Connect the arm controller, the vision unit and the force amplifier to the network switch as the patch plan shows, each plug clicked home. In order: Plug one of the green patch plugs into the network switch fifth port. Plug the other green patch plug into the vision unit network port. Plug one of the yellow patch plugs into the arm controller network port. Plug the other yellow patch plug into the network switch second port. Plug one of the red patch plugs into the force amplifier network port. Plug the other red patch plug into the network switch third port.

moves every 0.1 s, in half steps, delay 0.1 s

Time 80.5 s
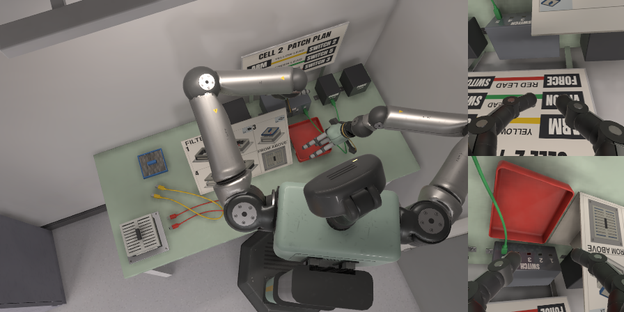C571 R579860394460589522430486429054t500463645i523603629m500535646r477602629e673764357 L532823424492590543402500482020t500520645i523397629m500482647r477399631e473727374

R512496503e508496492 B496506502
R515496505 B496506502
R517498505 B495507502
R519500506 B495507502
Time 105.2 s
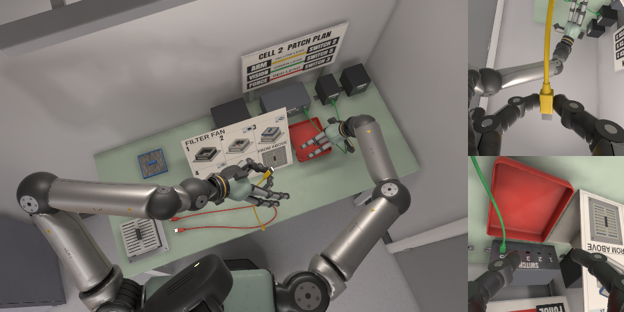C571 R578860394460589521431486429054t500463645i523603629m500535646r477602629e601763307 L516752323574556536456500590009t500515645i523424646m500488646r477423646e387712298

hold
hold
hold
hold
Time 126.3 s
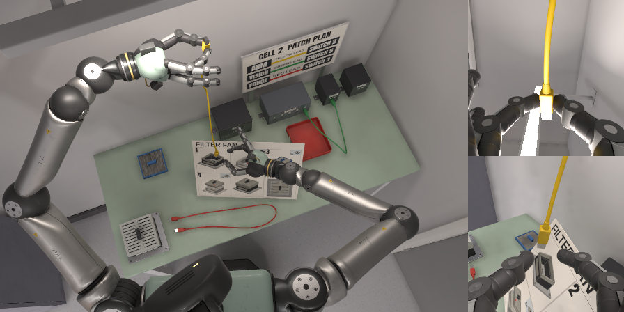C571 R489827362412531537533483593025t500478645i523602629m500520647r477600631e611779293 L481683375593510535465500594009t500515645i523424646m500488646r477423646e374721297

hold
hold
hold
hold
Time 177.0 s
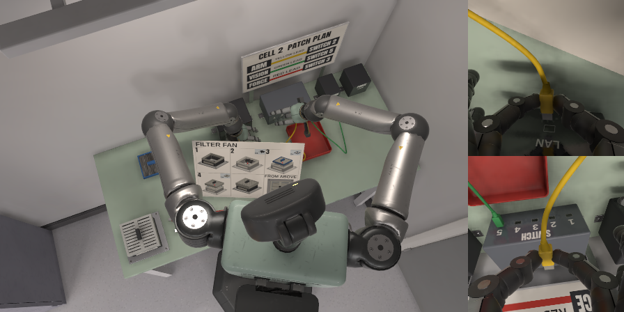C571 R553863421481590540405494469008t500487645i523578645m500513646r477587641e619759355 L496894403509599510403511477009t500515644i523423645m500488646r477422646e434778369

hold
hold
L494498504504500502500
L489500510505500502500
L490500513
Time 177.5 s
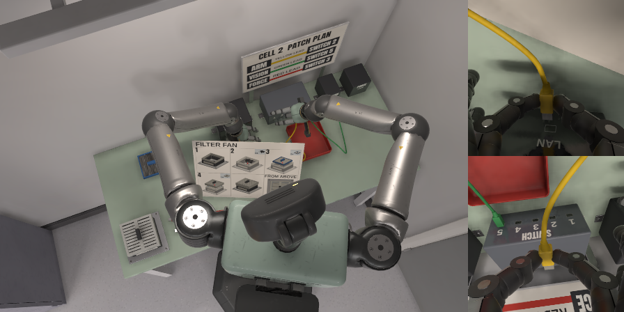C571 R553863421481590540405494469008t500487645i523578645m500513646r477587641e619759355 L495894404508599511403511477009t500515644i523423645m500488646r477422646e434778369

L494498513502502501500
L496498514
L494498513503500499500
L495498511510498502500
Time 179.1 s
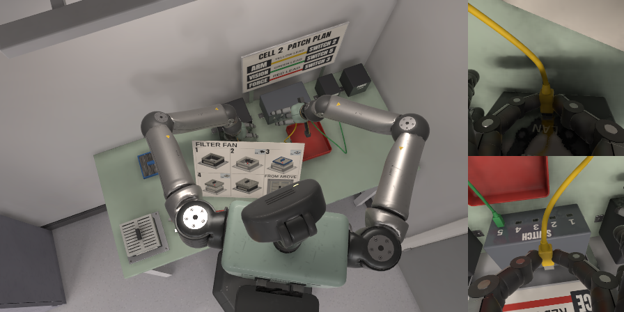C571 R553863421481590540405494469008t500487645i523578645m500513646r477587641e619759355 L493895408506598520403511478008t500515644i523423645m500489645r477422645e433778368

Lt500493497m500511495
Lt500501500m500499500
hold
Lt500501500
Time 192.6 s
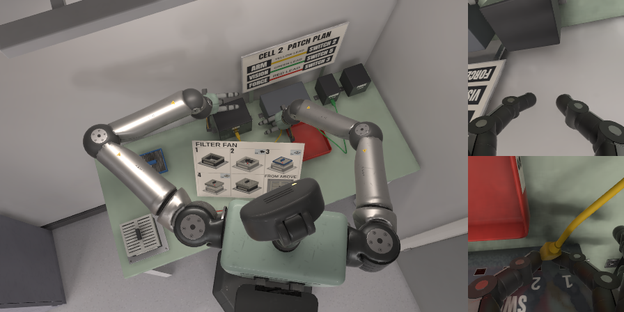C571 R542892423491595530405500470008t500488643i523577645m500513645r477588641e596782359 L469830417504585553400505499021t500520645i523397629m500482647r477398629e403751345

hold
Rt500519491
R501494498 Lm500499500
R506474496500502500500
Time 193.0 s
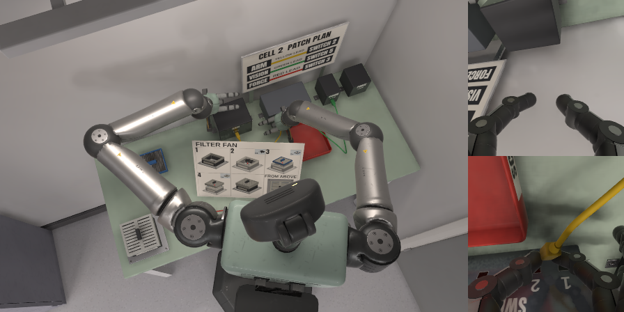C571 R542892423491595530404500471008t500487643i523577645m500513645r477588641e596782359 L469831418504585552400505499021t500520645i523397629m500482647r477398629e403751345

R511452494502506501500
R516430494502510501500
R522414495503514499500e527448503 L506498496499500502500
R529408498505518498500e530442500 L525504498497506503500
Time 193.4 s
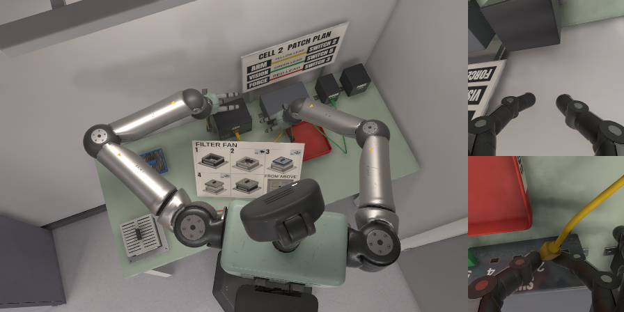C571 R545880422493595531403501476008t500487643i523577645m500513645r477588641e602773359 L469831417503585552400505499022t500520645i523397629m500481647r477398629e403751345

R538410499507522499500e532448497 L548510500495514502500
R550416505510526498500 L574518500492520503500
R560426509511530496500 L591522501490524507500
R564438509511532496500 L601526499492526508500e575490562
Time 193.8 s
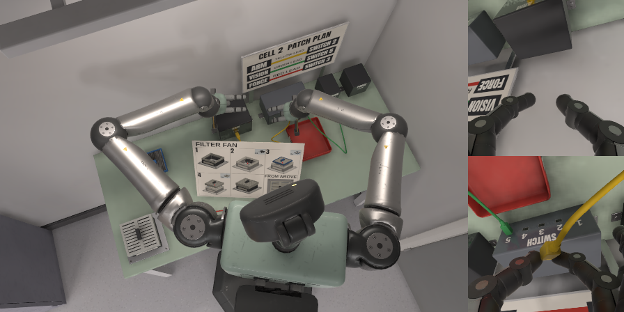C571 R554861423500592539400503494008t500487643i523577645m500513645r477588641e611763358 L481834418507588548401503510022t500520645i523397629m500481647r477398629e414750356

R567444512511532496500 L603526500493528506500
R572454515510532493500m500471484 L603528500495528507500
R580466518510534493500 L602528502498528504500
R586480523508534492500e509492495 L602530502501528503500
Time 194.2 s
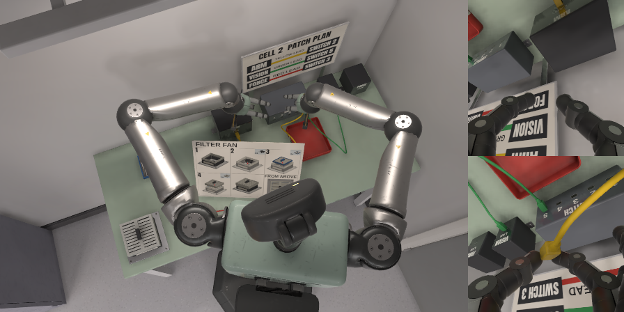C571 R569850427514589544402506519008t500487643i523577645m500513645r477588641e616758356 L504840418511590541405498531022t500520645i523397629m500481647r477398629e431750367

R592490525508532492500e505494498 L602530502504528502500
R590496525508528492500 L602530502504528500500
R581496520505526493500 L598528500505528498500e570522525
R565498516504522495500 L592528495510528493500e554522517
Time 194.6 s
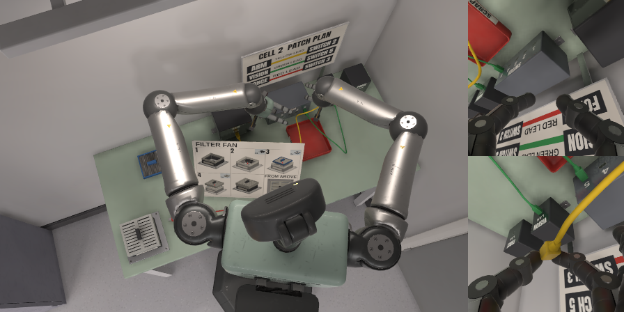C571 R589849432529585544409509542008t500487643i523577645m500513645r477588641e618758355 L526848419519590540414496550022t500520645i523397629m500481647r477398629e447754374

R543498511504514495500 L577526488514530489500
R520496504503508497500 L560520483517530486500
R503496499 L547516477517528481500
L539516476516526479500
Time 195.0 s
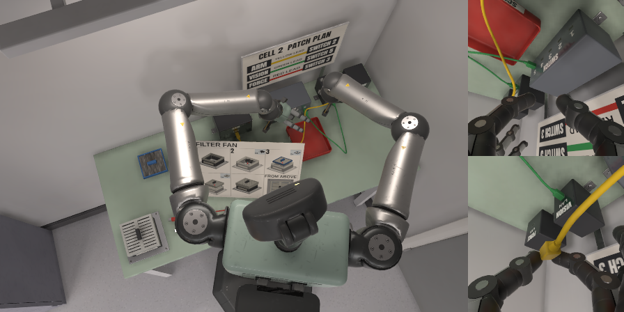C571 R597848435535584543414510550008t500487643i523577645m500513645r477588641e618758355 L543853417535584542426497568022t500520645i523397629m500481647r477398629e449761375

L535516476517526477500
L532514477514526478500
L528512482512522479500e484532493
L516506488508514486500e491518496
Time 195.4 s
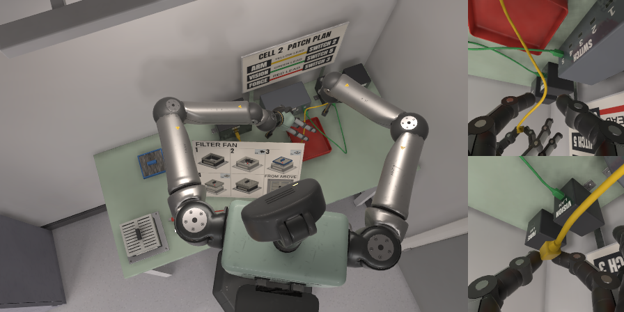C571 R597848435535583543414510550008t500487643i523577645m500513645r477588641e618758355 L552857412555573541441500580022t500520645i523397629m500481647r477398629e444768373

Le495510498
hold
hold
hold
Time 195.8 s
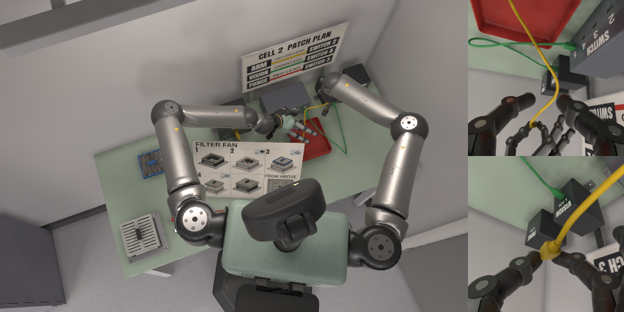C571 R597848435535583543414510550008t500487643i523577645m500513645r477588641e618758355 L553858411560569541444500583022t500520645i523397629m500481647r477398629e443769373

hold
hold
L499500497
hold
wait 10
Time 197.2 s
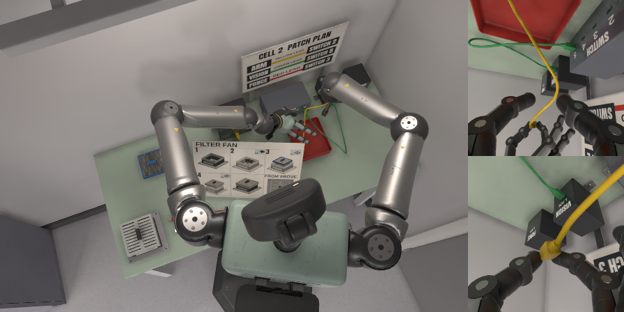C571 R597848435535583543414510550008t500487643i523577645m500513645r477588641e618758355 L553858411560569541444500583022t500520645i523397629m500481647r477398629e443769373

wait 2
Rt500520490m500472485
L501500503498498499500
L512510518496492494500
L520520533497484488500
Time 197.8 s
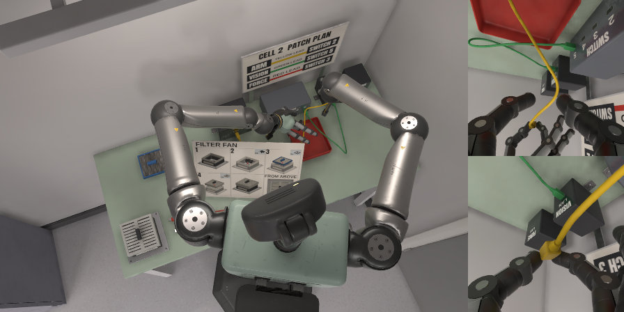C571 R597848435535583543414510550008t500487643i523577645m500513645r477588641e618758355 L554858412560569541443501582022t500520645i523397629m500481647r477398629e444771373

L526526540496482485500
L527524538495484487500
L523520528498490490500
L519518517
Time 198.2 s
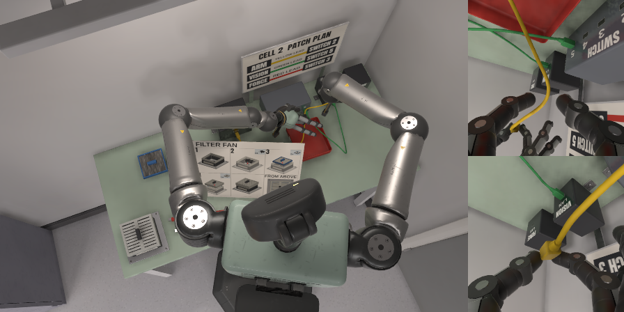C571 R597848435535584543414510550008t500487643i523577645m500513645r477588641e618758355 L559864421561565545434510574022t500520645i523397629m500481647r477398629e449779374

L517516512501498498500
L516514509
L508508506
hold
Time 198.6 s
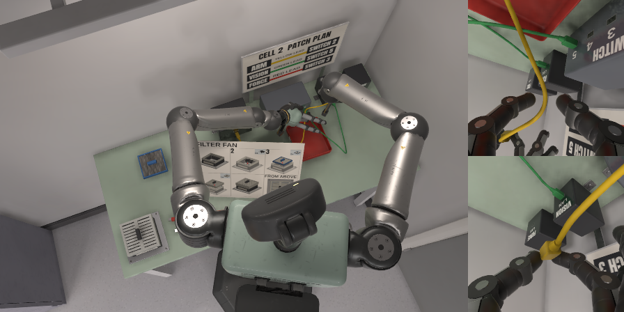C571 R597848435535583543414510550008t500487643i523577645m500513645r477588641e618758355 L563868424562564546433511574022t500520645i523397629m500481647r477398629e453782374

hold
hold
hold
hold
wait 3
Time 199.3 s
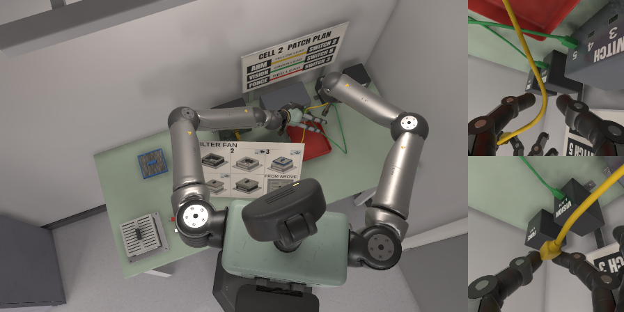C571 R597848435535583543414510550008t500487643i523577645m500513645r477588641e618758355 L563868424562564546433511574022t500520645i523397629m500481647r477398629e453782374

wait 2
L501500498t500497500m500502500
L503502499t500495500m500505500
Lt500494500m500505500
Lt500494500m500505500
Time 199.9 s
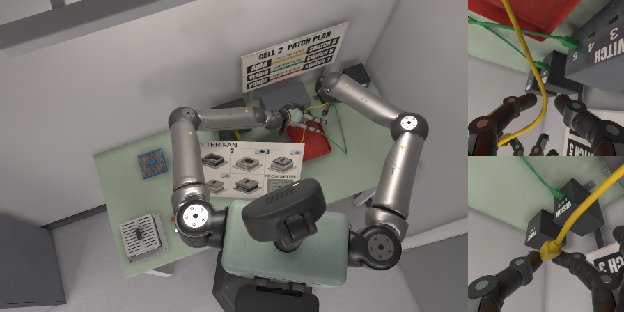C571 R597848435535583543414510550008t500487643i523577645m500513645r477588641e618758355 L564868424562564546433511574015t500517645i523397629m500484647r477398629e454783374

Lt500494500m500505500
Lt500494500m500505500
Lt500494500m500506500
Lt500494500m500506500
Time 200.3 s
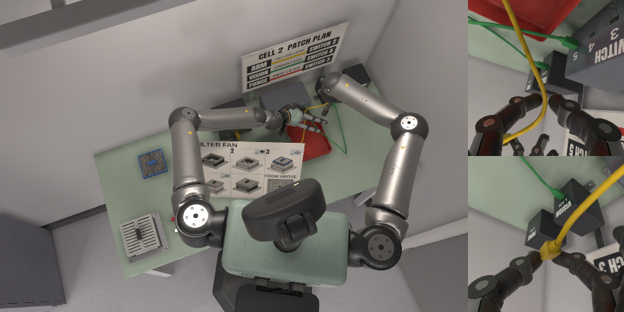C571 R597848435535583543414510550008t500487643i523577645m500513645r477588641e618758355 L564868424562564546433511574002t500510645i523397629m500490647r477398629e454783374

Lt500495500m500506500
Lt500493499m500507499
Lt500493499m500508499
Lt500492496i500501501m500511495
Lt500482491i500505504m500526486r500503502
Lt500473484i500506505m500538475r500505504
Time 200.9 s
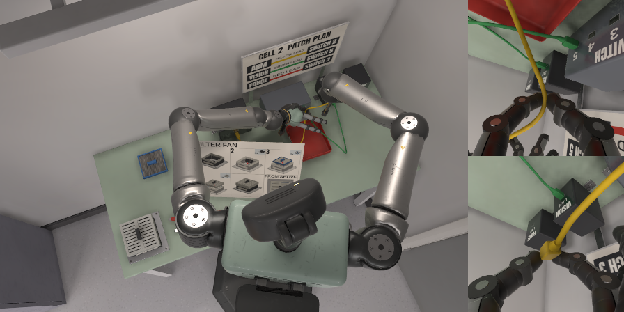C571 R597848435535583543414510550008t500487643i523577645m500513645r477588641e618758355 L564868424562564546433511574000t500507646i523398629m500492648r477398629e454783374

Lt500473483i500506505m500539473r500506505
Li500506505r500506505
Li500506505r500506505
Lt500476485i500507505r500507504
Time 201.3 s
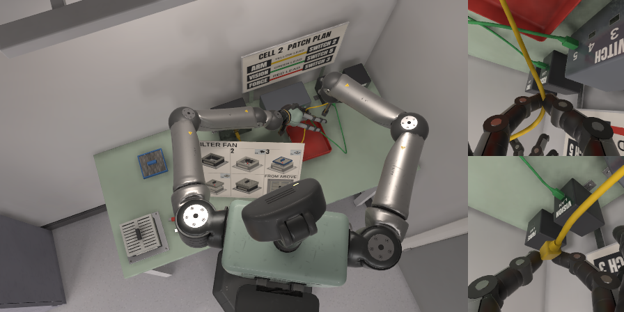C571 R597848435535583543414510550008t500488643i523577645m500513645r477588641e618758355 L564868424562564546433511574000t500504645i523405636m500493647r477405635e454783374

Li500507504r500507504
Li500504503r500507504
Li500505503r500505503
Li500505503r500505503
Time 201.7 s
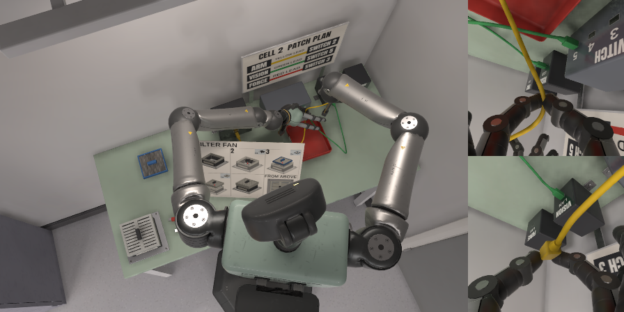C571 R597848435535583543414510550008t500488643i523577645m500513645r477588641e618758355 L564868424562564546433511574000t500504645i523411640m500493648r477413640e454783374

Li500502501r500505503
Li500502501r500505503
Li500502501r500505503
Lr500504502
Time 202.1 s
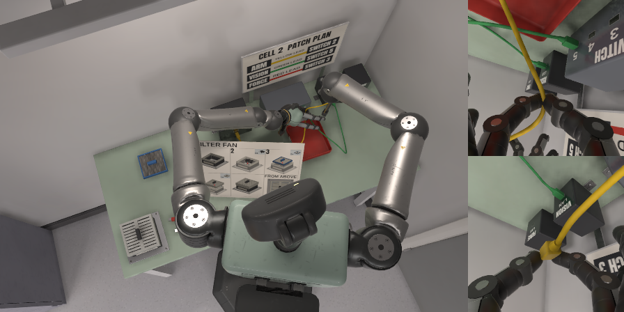C571 R597848435535583543414510550008t500488643i523577645m500513645r477588641e618758355 L564868424562564546433511574000t500504645i523416642m500493648r477419643e454783374

Li500502501
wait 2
Li500501500
Rt500520489m500472486
Li500502501
Li500503501
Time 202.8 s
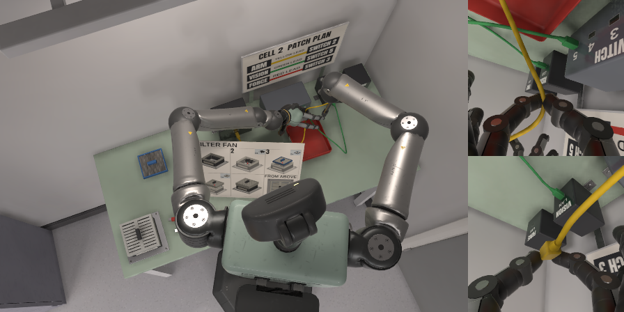C571 R597848435535583543414510550008t500488643i523577645m500513645r477588641e618758355 L564868424562564546433511574000t500504645i523419644m500493648r477422645e454783374

hold
Rt500519490m500473486
Rt500509496m500486495r500501500 Li500501500
Rt500499500m500499500
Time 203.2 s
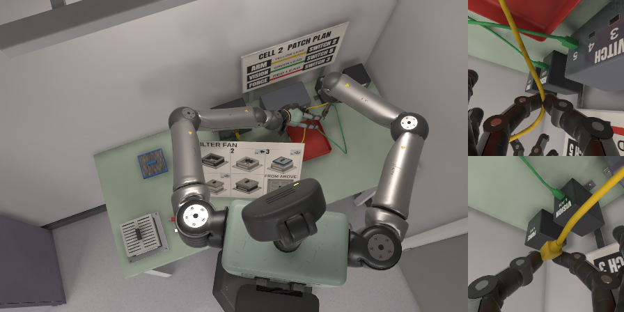C571 R597848435535584543414510550008t500488643i523577645m500514646r477588641e618758355 L564868424562564546433511574000t500504645i523422645m500493648r477422645e454783374

Rm500501500
Rr500500501
Rt500499500m500500499r500498501
Rt500498500i500503499m500501499r500501499
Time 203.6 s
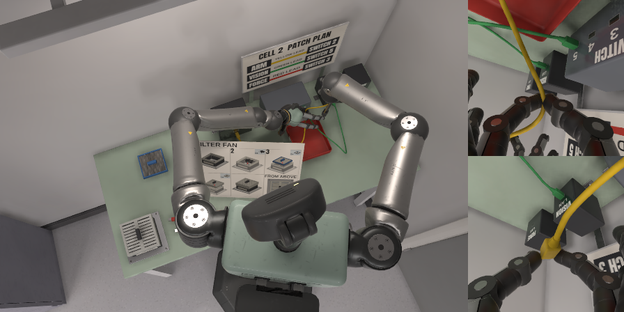C571 R597848435535584543414510550012t500486643i523577645m500516646r477589640e618758355 L564868424562564546433511574000t500504645i523422645m500493648r477422645e454783374

Rt500494501i500506497m500505500r500504498
Rt500491501i500513493m500506500r500510493
Rt500493501i500514492m500504501r500513490
Rt500497501i500516490m500501501r500511491
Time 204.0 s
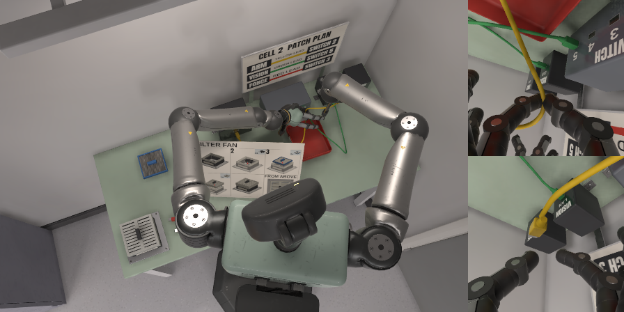C571 R597848435535584543414510550022t500480644i523586641m500520646r477591638e618758355 L564868424562564546433511574000t500504645i523422645m500493648r477422645e454783374

R499490497t500498501i500512491r500509493
R499478497497500501500i500508494
R497472497491504505500i500505496
R492474492483510510500r500501499
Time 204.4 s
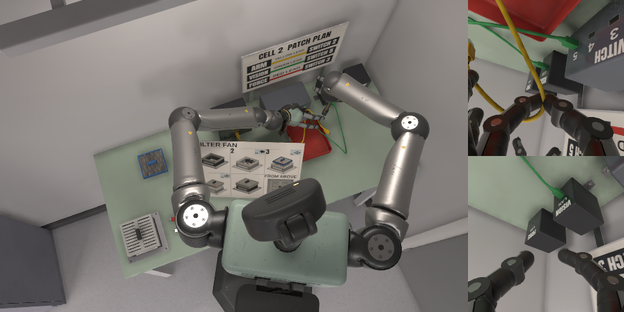C571 R597846435534585541414510550026t500478645i523600631m500521647r477602630e618757355 L564868424562564546433511574000t500504645i523422645m500493648r477422645e454783374

R489480491479514513500e459480513
R486482492476514514500e450476513
R488480492476514515500e449480512
R489482491477514516500r500502498e448492514
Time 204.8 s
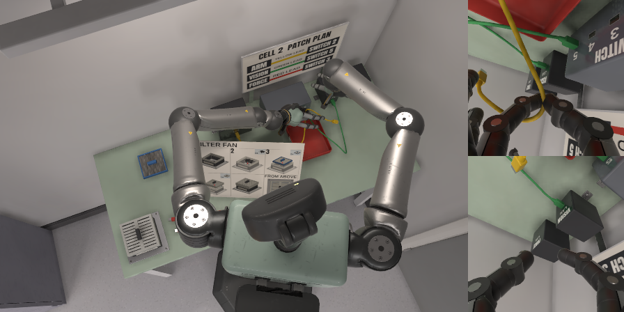C571 R595842433529593524418511557026t500477645i523602629m500521647r477601631e610752357 L564868424562564546433511574000t500504645i523422645m500493648r477422645e454783374

R492484492484510512500e458496510 Le505492502
R496494494
hold
hold
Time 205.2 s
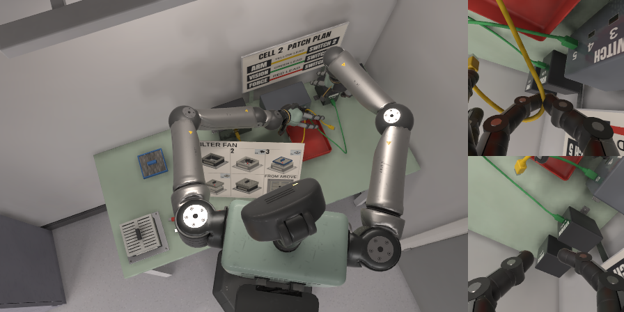C571 R593840432523597513421511560026t500477645i523602629m500521647r477601631e605751358 L563868424562564546433511574000t500504645i523422645m500493648r477422645e454782374

hold
hold
hold
hold
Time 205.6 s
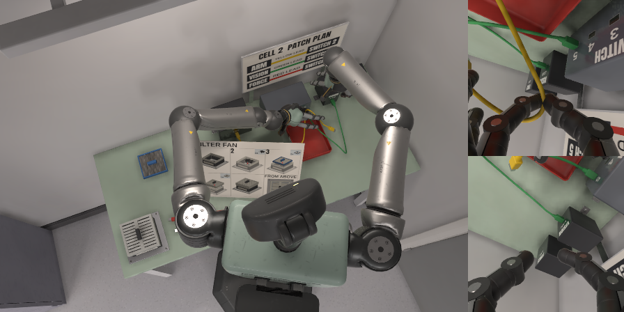C571 R593840432523596513421511560026t500477645i523602629m500521647r477601631e605751358 L563868424562564546433511574000t500504645i523422645m500493648r477422645e454782374

hold
hold
hold
hold
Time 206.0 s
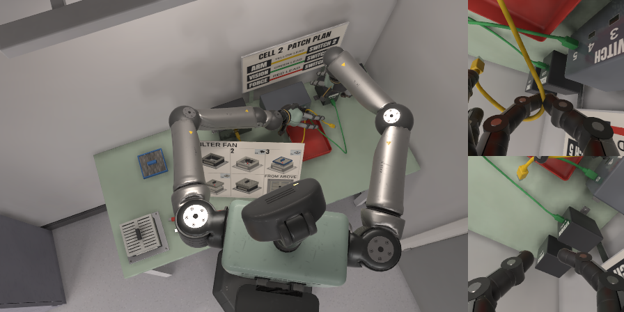C571 R593840432523596513421511560026t500477645i523602629m500521647r477601631e605751358 L563868424562564546433511574000t500504645i523422645m500493648r477422645e454782374

R500498496500502500500
hold
hold
hold
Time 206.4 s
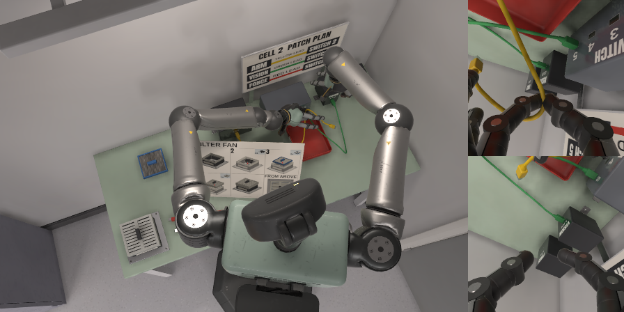C571 R593840432523596513422511561026t500477645i523602629m500521647r477601631e605751358 L563868424562564546433511574000t500504645i523422645m500493648r477422645e454782374

hold
hold
hold
hold
